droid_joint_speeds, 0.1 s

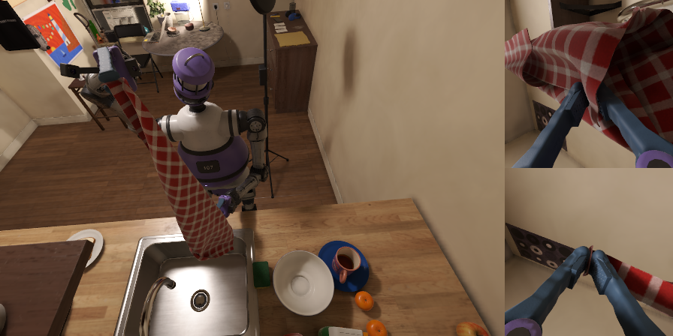R joints 157 5 -114 55 -99 29 152, 554 11 812, 89 36 28, 26 10 -96, 1. L joints 9 2 -26 114 55 12 35, 524 75 244, 75 -24 62, 59 -20 -78, 2. Torso joints 263. Camera 925 241 1004, -63 -1 -78, 6 100 -6

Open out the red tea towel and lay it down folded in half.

[0.00, 0.00, 0.00, 0.00, 0.00, 0.00, 0.00, 1.00, 0.00, 0.00, 0.00, 0.00, 0.00, 0.00, 0.00, 1.00, 0.000]
